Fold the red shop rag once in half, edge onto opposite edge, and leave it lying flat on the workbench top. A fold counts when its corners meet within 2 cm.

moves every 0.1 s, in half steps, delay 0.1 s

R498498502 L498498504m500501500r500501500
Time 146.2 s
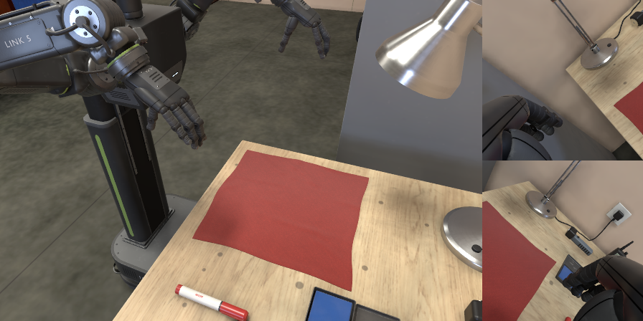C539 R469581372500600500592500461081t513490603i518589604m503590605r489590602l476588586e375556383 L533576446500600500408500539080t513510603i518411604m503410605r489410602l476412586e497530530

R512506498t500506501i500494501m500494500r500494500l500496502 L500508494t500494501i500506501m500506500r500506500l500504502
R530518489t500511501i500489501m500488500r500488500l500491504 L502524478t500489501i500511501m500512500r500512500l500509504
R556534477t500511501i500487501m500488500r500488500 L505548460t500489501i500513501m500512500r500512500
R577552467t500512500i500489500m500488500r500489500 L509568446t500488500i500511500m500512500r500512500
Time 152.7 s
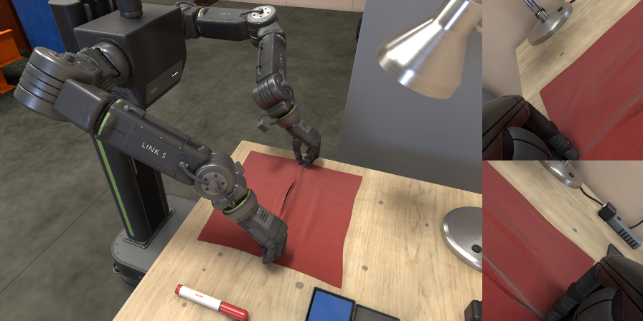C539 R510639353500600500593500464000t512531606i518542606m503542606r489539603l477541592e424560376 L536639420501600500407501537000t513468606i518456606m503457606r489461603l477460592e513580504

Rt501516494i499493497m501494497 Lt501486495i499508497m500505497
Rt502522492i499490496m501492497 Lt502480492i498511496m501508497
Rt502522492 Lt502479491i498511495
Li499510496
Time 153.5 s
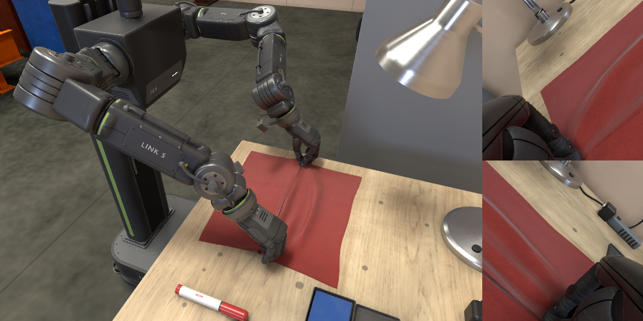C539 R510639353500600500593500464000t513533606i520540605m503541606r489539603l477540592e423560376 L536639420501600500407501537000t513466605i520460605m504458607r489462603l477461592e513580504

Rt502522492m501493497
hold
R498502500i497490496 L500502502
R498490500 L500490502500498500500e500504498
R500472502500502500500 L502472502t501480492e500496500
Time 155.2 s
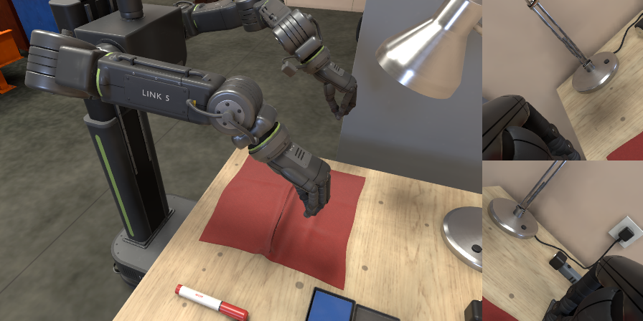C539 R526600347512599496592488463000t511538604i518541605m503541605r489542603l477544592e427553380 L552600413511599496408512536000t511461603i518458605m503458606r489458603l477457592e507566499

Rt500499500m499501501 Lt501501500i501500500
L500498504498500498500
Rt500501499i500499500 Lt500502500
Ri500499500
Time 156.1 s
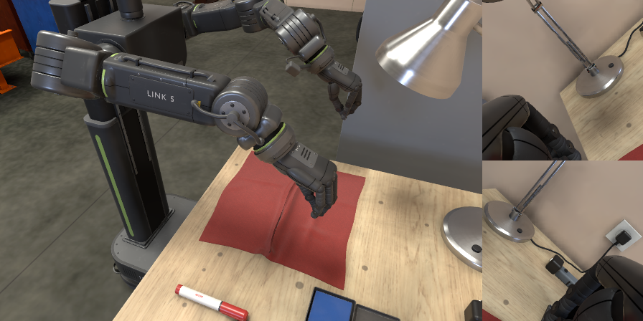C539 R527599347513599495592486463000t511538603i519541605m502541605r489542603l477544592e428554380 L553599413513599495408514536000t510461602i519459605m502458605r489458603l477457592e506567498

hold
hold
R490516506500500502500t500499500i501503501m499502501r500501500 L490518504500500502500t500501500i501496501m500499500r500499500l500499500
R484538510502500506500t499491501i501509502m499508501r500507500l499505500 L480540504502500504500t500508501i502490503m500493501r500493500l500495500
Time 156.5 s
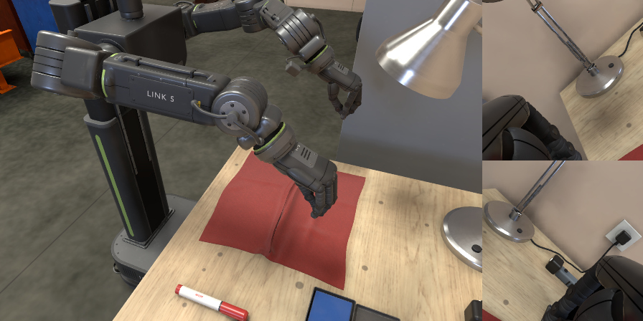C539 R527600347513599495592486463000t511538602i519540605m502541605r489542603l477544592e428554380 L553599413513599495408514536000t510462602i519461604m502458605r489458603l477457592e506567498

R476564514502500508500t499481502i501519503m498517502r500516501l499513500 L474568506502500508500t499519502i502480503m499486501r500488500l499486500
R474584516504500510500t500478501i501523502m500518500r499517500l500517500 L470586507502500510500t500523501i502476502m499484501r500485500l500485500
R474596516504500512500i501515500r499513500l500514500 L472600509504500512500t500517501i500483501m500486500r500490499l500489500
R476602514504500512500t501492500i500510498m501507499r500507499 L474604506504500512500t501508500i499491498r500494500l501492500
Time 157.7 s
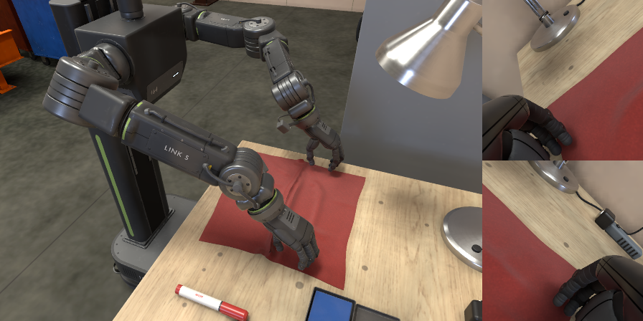C539 R521636350499600501593501464033t512516604i518562606m503562606r490562602l476564591e432564377 L546636414499600500407499536033t512484604i519437606m503438606r489438602l477436592e510585498

hold
hold
R498504504 L498504502500502500500
R498514504498500500500 L498514504
R498518504 L498518504502502500500
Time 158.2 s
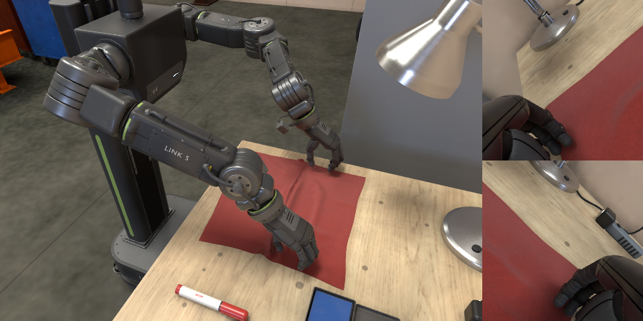C539 R520636350499600501593502464032t512517604i518561605m503562606r490562602l476564591e432564377 L546636414499600500407499536032t512483605i518438606m503438606r489438602l477436592e510585498

R500516504
L498502502
R498504502
Rm501500500
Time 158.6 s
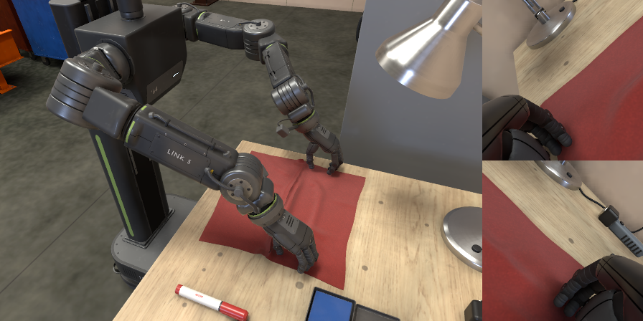C539 R521639350499600500593501464032t512517604i518561605m503562605r490562602l476564591e433565377 L546639414499600501407499537032t512483605i518438606m503438606r489438602l477436592e510587498

L498500504
hold
R498502504
Ri500500501 L498500502
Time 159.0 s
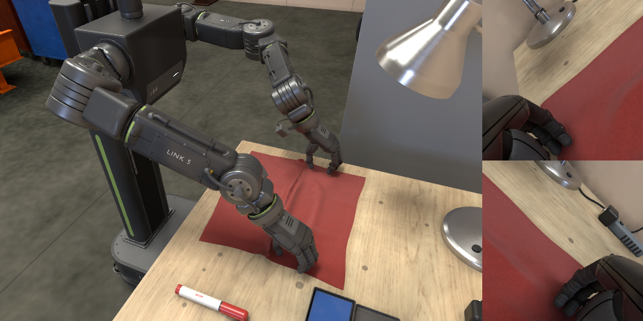C539 R521639350499600500593501464032t512517604i518561605m504561605r490562602l476564591e433565377 L546639415499600501407499537032t512483605i518438606m503438606r489438602l477436592e510587498

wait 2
R498502504500500500500
Ri500501500 L500502502
hold
L498504504
L498504504
hold
Rm499501500 Lm500501500
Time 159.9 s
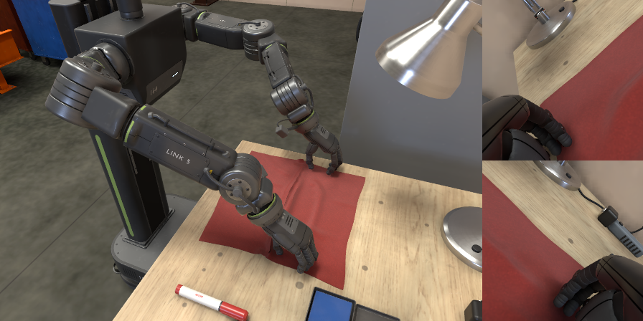C539 R520639350499600500593501464032t512517604i518561605m504562605r490562602l476564591e433565377 L546639414499600501407499537032t512483605i518438606m503438605r489438602l477436592e509587498

Rm499501500
Rm499501501 Lm501501500
hold
R500502502m500500501 L500504502
R504502500 L504504500i499500499
R508502498 L506502500
R514502498 L510502498
R516502496 L514502498m499498500
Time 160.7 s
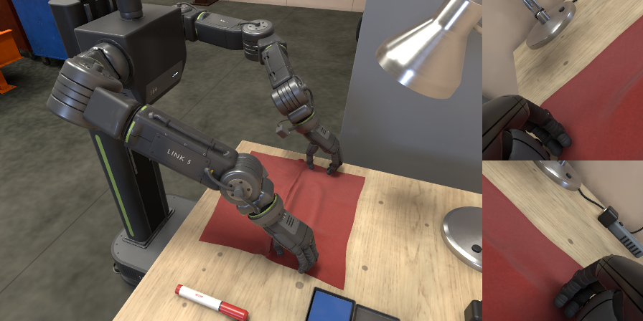C539 R521639350499600500593501464032t512517604i518561605m503560605r490562602l476564591e434565377 L546639414499600501407499537031t512483605i517439605m504440605r489438602l477436592e509587497

R518502496 L514504498i501500501
R516504496m501503500 L512504498m499498501
L508504500m500498501
Ri500502501m501504501 Lt501499499
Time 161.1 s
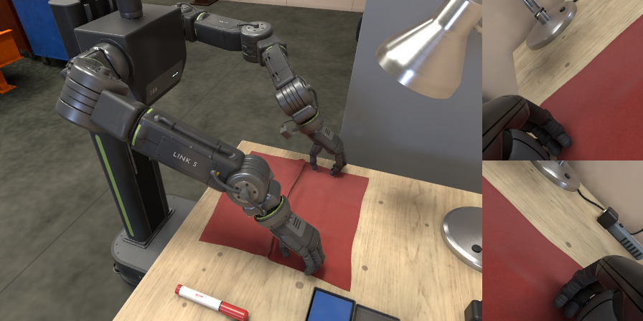C539 R524639349499600500593501464031t512517604i518561605m503560605r490562602l476564591e436567378 L548639413499600501407499537031t512483605i518440605m503439605r489438602l477436592e508588496

Li500497500
Ri500503501m500502501 L502504502m500498501
hold
Ri500504500 Li500497500m500497501
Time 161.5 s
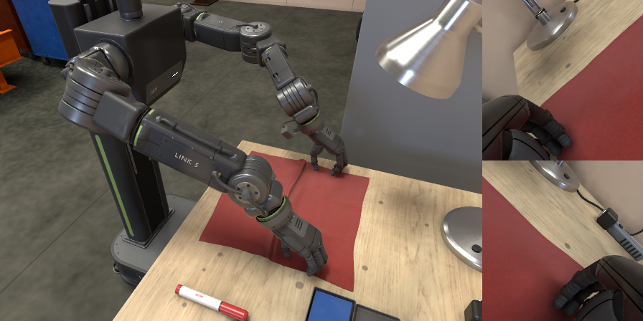C539 R524639349499600500593501464032t512517604i518560606m504562605r490562602l476564591e437568378 L549639413499600501407499537030t513482604i518440605m503439605r489438602l477436592e508588495

R500504502 Lt500501501i500497501
R504504502m499501500 L504502502
R508504500 L508504500
R512504498 L512504498m500497501
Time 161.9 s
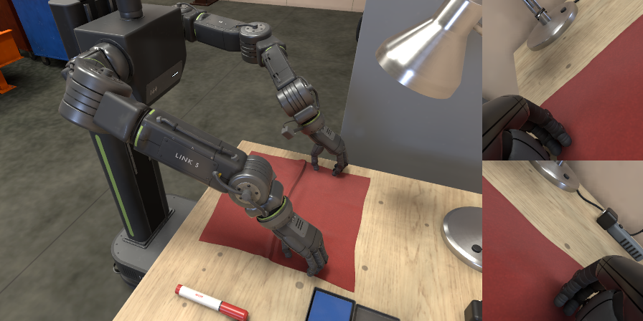C539 R525639349499600500593500464033t512517604i517562605m504562605r490562602l476564591e437568378 L549639413499600501407499537032t513483605i518438605m503438605r489438602l477436592e507588495

R514502498i501502500 L514504498
R514504496m500501501 L514504498
R512504498 L514504498
hold
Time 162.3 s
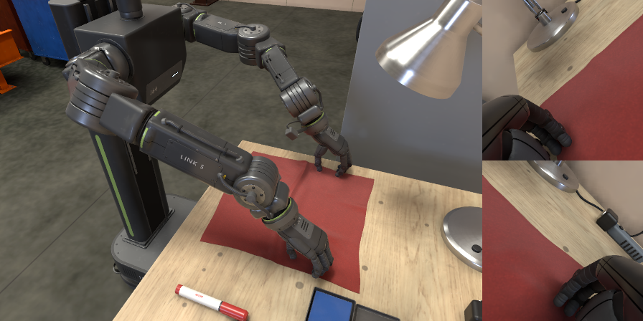C539 R527639348499600500593501464032t512517604i518562605m503561605r490562602l476564591e439569379 L551639412499600501407499537032t513483605i518438605m503438605r489438602l477436592e506589493

hold
Ri500502501 L502504502m500498501
hold
Rm500503501
hold
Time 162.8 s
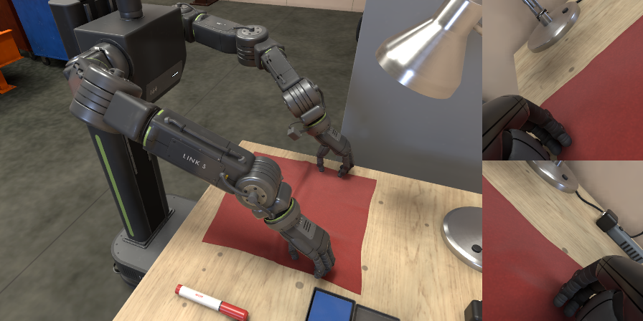C539 R528639348499600500593500464032t512517604i518562606m503561605r490562602l476564591e441569380 L552639412499600501407499537033t513483605i518438606m503438605r489438602l477436592e505589492

R498498502t501505500i500495500m500495500r500495500l500494500e508490508 L500498504t500494500i500505500m500505501r500505500l500503500
R496488502502502500500i500494500 L498488504i500506500m500505500
R484478506 L486478510498500500500t500494500i500506500m500506500r500505500l500503500
R460470517i500498500m500499500r500496500l501497500 L464470519t500495499i500503499m500502499r500507500l500506500
R440472523t500506499i499496499m500498499r500493500l501494500 L447472527t500489497i500506498m500503499r500507500l500508500
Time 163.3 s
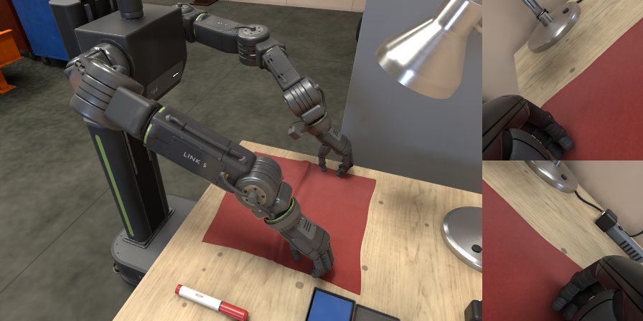C539 R528638347499600501593501463023t513521604i518557606m503557605r490558602l476558591e440566380 L552638412499600501407499537022t513478605i518443606m503443606r489442602l477439592e506588493

R433484527t501512497i499493498m500496499 L439486531t499500500i500501500m500501500r500501500l500503499
R440496523t500499500i500499500m500499500r500499500l500500501 L447498527
R458506517t500503500i500498500m500499500r500503500l500504500 L462506519t500505501
R474506512t499495502i500504501m500501501 L476506512r500498500
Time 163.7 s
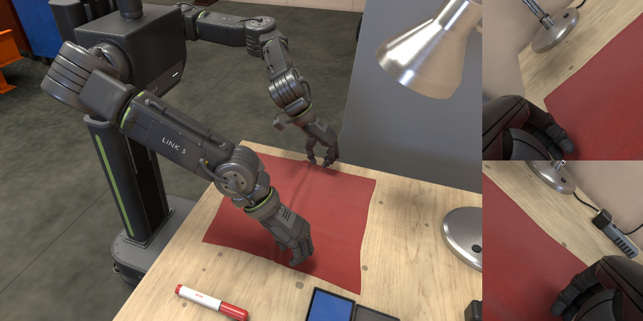C539 R518635351500600500593500463012t513529603i517551604m503554605r490552602l477553592e432558379 L543635416500600500407500537016t512474604i518446605m503445605r489446602l477444591e511585501

R488504508
hold
R496498504
hold
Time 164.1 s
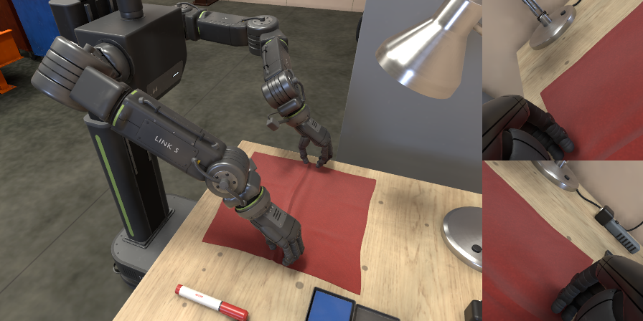C539 R515636352499600501593501463019t513524605i517555605m503555606r490555602l477558591e430557379 L541636417499600500407499537019t513476604i518445605m503445605r489444602l476443591e512585502

L498500502
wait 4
L498500502
hold
hold
hold
Rt500503500i500497500m500497500r500498500l500498500 Lt500498500i500503500m500503500r500503500l500502500
R496504506t500505499i500498499m500498499r500497500l500497500 L500502504t500497499i500502499m500501499
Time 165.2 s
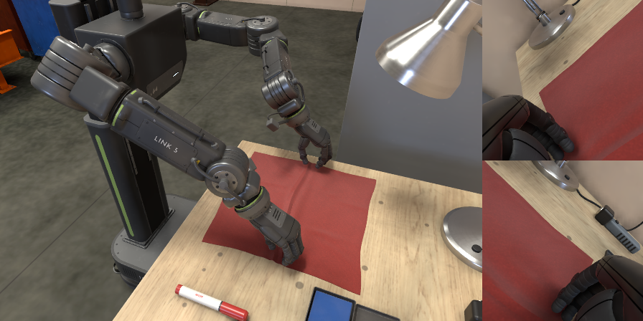C539 R515636352499600501593501463019t513524605i517555605m503555606r490555602l477558591e430557379 L540636417499600500407499537019t513476604i518445605m503445605r489444602l476443591e512585502

R492508506498498500500t501510498i500495499m500497499 L500506504t501491498i500505499m500503499
R492514506t500501500i500499500m500499500 L500512504t499500500i500501500m500501500
R496516506 L498516504t500496499i500503500m500502500
R498518504 L498516504t501492497i500505498m500503499
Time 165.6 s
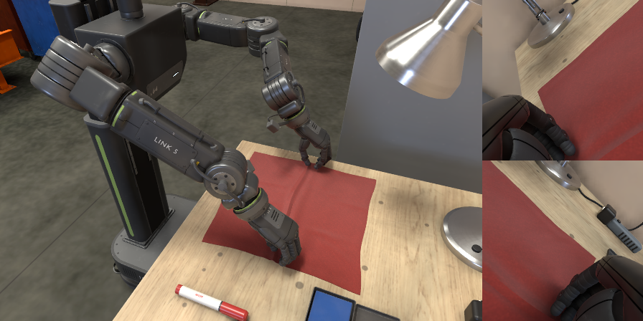C539 R514638353499600500593501464010t513530604i517552605m503552605r490552602l477555591e430557379 L541638417499600500407499537011t513472603i518449605m503447605r489447602l476445591e512586502

R498516504 L498514502t500501500i500501500m499500500r500502500l500503500
R498512504t500499500 L498512502t500497500i500502500m500501500r500506500l500506500
Rt500499500 L498510502t499505502i500497501m500499501r500503500l501503500
R498510502i501500500 Lt500497499i500501499m500501500r500504500l501504500
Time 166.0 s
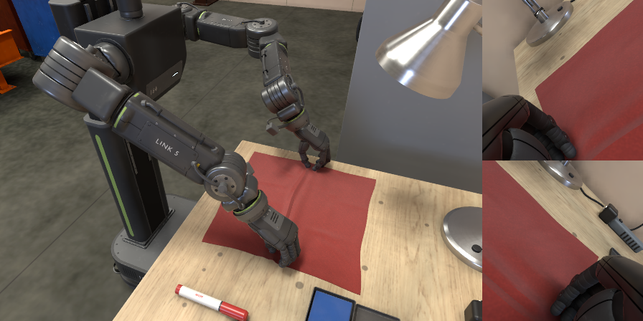C539 R514639353500600500593500464011t512528604i517552605m503552605r490552602l477555591e431557379 L541639417500600500407500537006t513469603i517452604m503449604r489451602l476449591e512587502

R498508502t501498500 L500508502t501492498i500504499m500503500r500503500
Lt501494498i500502499m500502500
Rt501498501 Lt500497499i500501500
Rt501498501i500501501 L498506502t500501501i500499501m500499501l500501500
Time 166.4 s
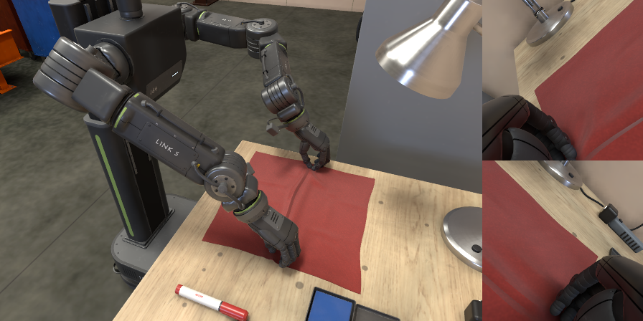C539 R515639353500600500593500464012t512527604i518551605m503551605r490552602l477555591e431558379 L541640417500600500407500537000t514465602i517454603m503452603r489454602l477451591e512587502

Lt499503501i500498501
Rm500502501 Lt499504501m500498501
Rt501497501 L498506502t500504501i500498501m500499501r500501500l500501500
hold
Ri500502501 Lt500503501i500497501
hold
Rt501495501i500504501m500504501r500502500l500502500 L498504502t500503501i500497501m500498501
R498500502t501488500i500511500m501510500r500508500l500507500 L498498502t499509502i500491502m500493502r500493501l499495502
R498492502t501481499i501519499m501518500r500513500l500512500 L498490502502500500500t499519502i500481502m500483502r500483501l498482503
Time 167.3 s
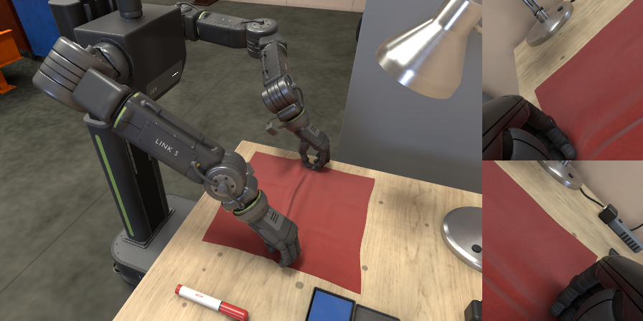C539 R514639353500600500593500464014t513526605i517552606m503553605r490553602l477556591e431558379 L541639417500600500407500537004t513469603i517453604m503451604r489455602l477453591e512587502

R502488500t501474498i501526498m501523499r500517500l500516500 L500484500t500525501i500475501m500476501r500474500l500473500
R506486502t500479498i500526497m501524498r500513500l500514500 L500482500t500521500i500478500m500480500l501481499
Rt499492500i500509500m500510499r500510500l500509500 L500484502m500488499l501488497
R502490504t499501501i499498501m499500500 Li500496500m500496500r500493499l501495498
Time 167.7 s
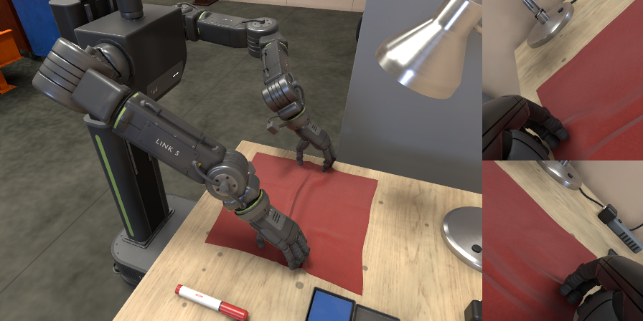C539 R515638352499600500593501464061t514503604i518577604m504576605r490569602l477572592e430557379 L541638417500600501407499537048t513491605i517430606m503430605r489432603l476429593e512586502

Rt499504501m499494501l500501500
Rt500503500
Rt500502500
Ri500499500 L498498502
hold
